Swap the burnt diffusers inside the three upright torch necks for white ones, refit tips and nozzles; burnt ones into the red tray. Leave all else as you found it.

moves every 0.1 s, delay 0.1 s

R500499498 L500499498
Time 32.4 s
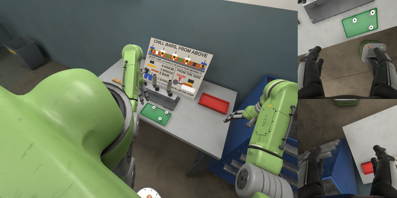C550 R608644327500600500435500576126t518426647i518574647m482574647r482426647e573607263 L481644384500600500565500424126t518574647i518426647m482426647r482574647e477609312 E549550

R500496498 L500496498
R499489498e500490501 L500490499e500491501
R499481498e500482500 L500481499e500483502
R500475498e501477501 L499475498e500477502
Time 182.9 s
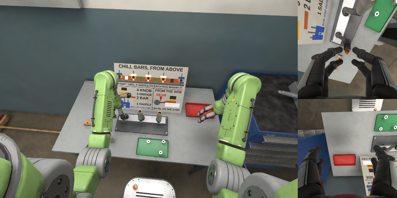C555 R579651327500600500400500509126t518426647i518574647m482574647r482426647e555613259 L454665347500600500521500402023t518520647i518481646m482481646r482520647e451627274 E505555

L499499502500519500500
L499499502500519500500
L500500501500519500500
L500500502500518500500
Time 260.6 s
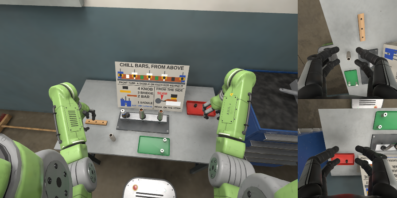C555 R578653333499600500400499508040t518472647i518528647m482528646r482472646e555608262 L415666330499600499531501595041t518528647i518472646m482472647r482528646e445613259 E505555

B454529499
L498499497 B449533499
B447534500
B447533500
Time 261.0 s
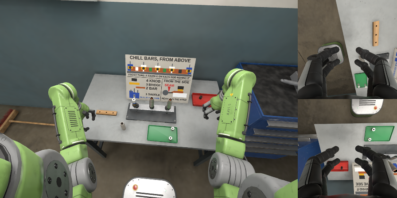C555 R579652334500600501400500508040t518472647i518528647m482528646r482472646e558609266 L416666331500600500531500595041t518528647i518472646m482472647r482528646e448613263 E505555

B450531499
B455529499
B462525499
B470519500
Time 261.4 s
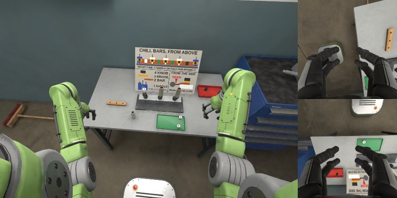C555 R579652335500600501400500508040t518472647i518528647m482528646r482472646e558609267 L417666332500600500531500595041t518528647i518472646m482472647r482528646e448613264 E505555

B480512500
B491505500
B498501498
B500500493
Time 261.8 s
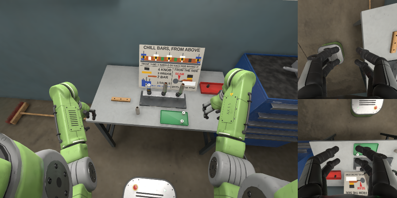C555 R580651335500600501400500508040t518472647i518528647m482528646r482472646e558609266 L417666332500600500531500595041t518528647i518472646m482472647r482528646e447613262 E505555

B501500487
B500500482
B500500476
B500500470
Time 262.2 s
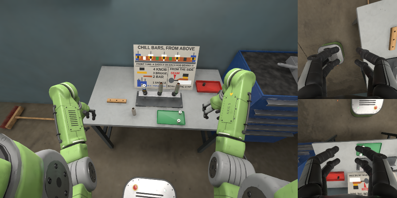C555 R579652334500600501400500508040t518472647i518528647m482528646r482472646e555608263 L416666331499600499531501595041t518528647i518472646m482472647r482528646e445613259 E505555

B500500465
B499500460
B500500455
B500500450
